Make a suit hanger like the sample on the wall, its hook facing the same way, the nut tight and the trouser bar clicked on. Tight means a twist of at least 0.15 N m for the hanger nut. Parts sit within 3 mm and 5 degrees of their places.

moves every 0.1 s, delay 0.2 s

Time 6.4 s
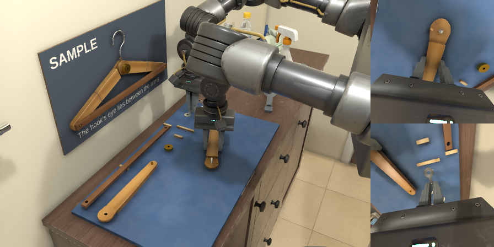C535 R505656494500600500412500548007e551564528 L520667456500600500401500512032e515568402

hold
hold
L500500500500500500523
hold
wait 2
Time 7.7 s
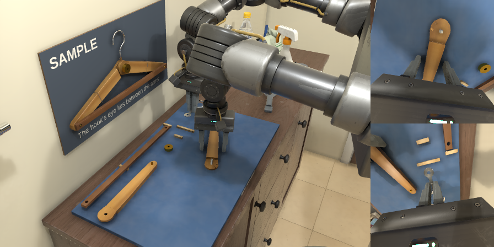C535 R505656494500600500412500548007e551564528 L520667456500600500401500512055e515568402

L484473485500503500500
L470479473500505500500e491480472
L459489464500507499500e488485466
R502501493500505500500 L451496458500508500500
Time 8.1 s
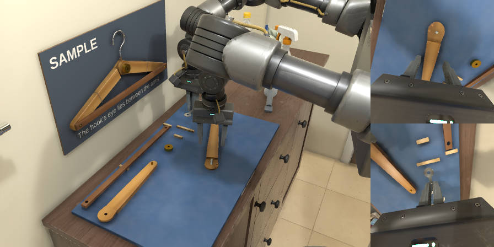C535 R505656494500600499412500548007e551564528 L515657451500600500401500516055e513560396

R506502482500514500500 L449500456500509500500
R512503466501526500500 L449500456500509500500
R516503452501536500500e489502478 L449499457500508500500
R520504443500542500500e486501471 L450499457500508500500
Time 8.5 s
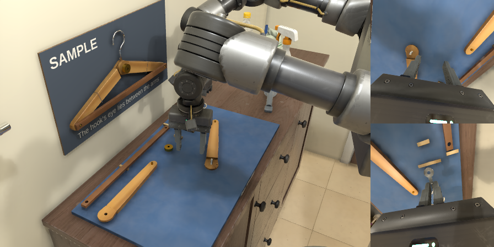C535 R507657488500600500421500562007e550565526 L495656435500600500404500527055e509558381

R521504441500545499500e486496466 L450499457500508501500
R521503441499546499500e486500464 L451499458500508501500e495505478
R521504441500546500500e487501460 L453499459500508501500e495512480
R521503443500544500500e488501459 L458499463500508500500e495514484
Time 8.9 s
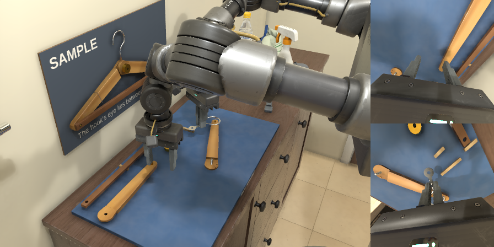C535 R515658466500600500468500595007e544565513 L476656419500600501407500537055e506558371

R519504446500541500500e489504459 L464500468500507500500e496515490
R516503453500536500500e492503463 L472500475499505500500e497513495
R514503460499530500500e495500466 L480501483499503501500
R511501470499524500500e497498473 L487500490
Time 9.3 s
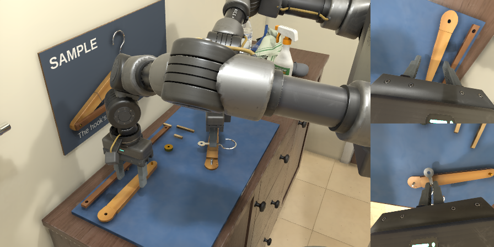C535 R522660445500600500521500598007e540566498 L462656406501600501411500545055e505564367

R508501478500517500500 L494500496500501501500
R505501486500511500500 L498499499
R502500493500506500500 L500500500500500500500
hold
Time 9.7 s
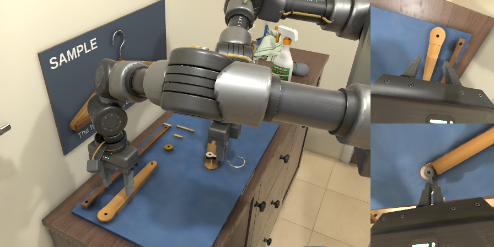C535 R525661435500600500545500589007e539566489 L458656403500600500412500547055e504565367

hold
hold
hold
hold
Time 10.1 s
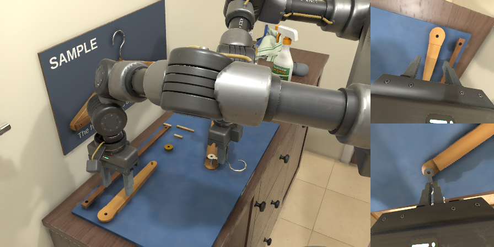C535 R525660435500600500547500588007e539566489 L458656403500600500412500547055e504565367

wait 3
R501501499
R501502499500499500500
R501504499500498500500
R501504500
R501504500
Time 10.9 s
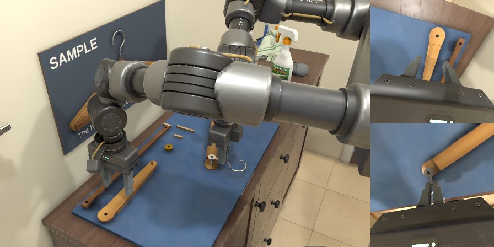C535 R525661435500600500546500589007e539567488 L458656403500600500412500547055e505565367

R500504500
R500505500
R500505500
R501506500
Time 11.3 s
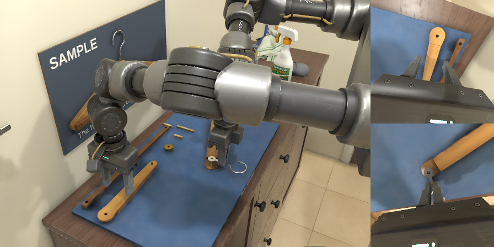C535 R525663435500600500546500589007e539568488 L458656403500600500412500547055e505565367

R501506500
R500506500
R500505500
R500504500
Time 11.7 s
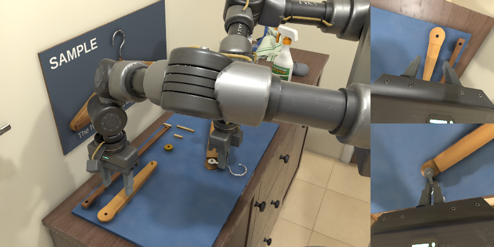C535 R526665435500600500546500589007e539570488 L458656403500600500412500547055e505565367

hold
R500501500
hold
hold
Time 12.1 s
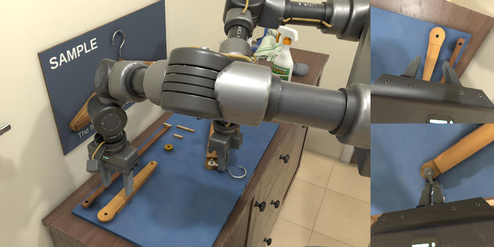C535 R525666435500600500546500589007e538571488 L458656403500600500412500547055e504565367

L500508500
L500517499
L500524499
L499524499
L500519500
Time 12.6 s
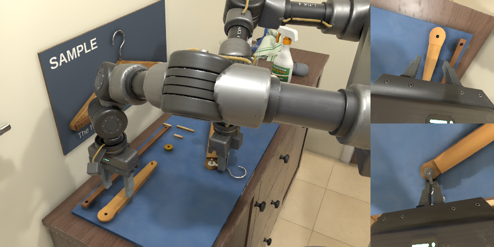C535 R526666435500600500546500589007e538571488 L458660403500600500412500547055e504569367

L500514500e499515501
hold
L500503500
hold
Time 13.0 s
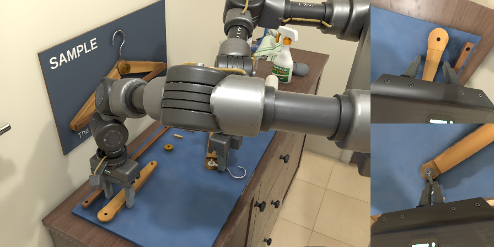C535 R525666435500600500546500589007e538571488 L458667403500600500412500547055e504574368

L501500500500501500460
L500500500500500500460
L500499500500500500460
L500500500500500500460
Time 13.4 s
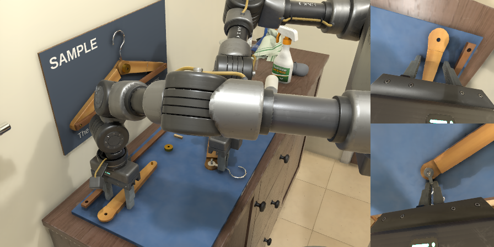C535 R525667435500600500546500589007e538571488 L458667403500600500412500547055e504574367

L501500500500500500461
hold
hold
hold
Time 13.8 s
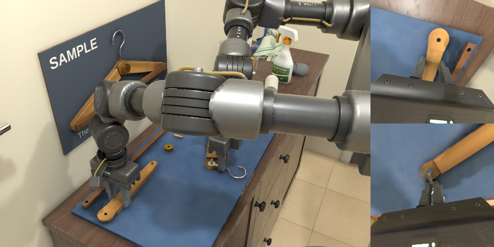C535 R525666435500600500546500589007e538571488 L458667403500600500412500547032e504574367

R501501501500498500500 L500489500500501500500
R501502501500497500500 L501479501500503500500
R500502500500501500500 L506477505500514500500
R499502498499507500500 L514484508500528500500
R500501499499504500500 L520492512500542500500
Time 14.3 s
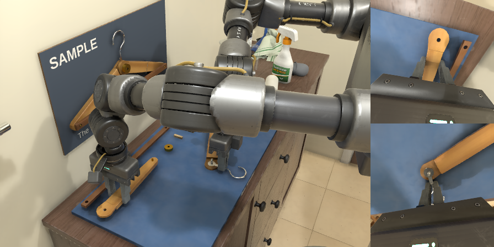C535 R526667435500600500545500589007e538571488 L460661404500600500418500557032e504570367

R500501500500498500514 L523497514500550500500
R501501501500495500511 L524500515500554500500e502490501
L525500515500555500500e502492501
L525499515500555499500e501495501
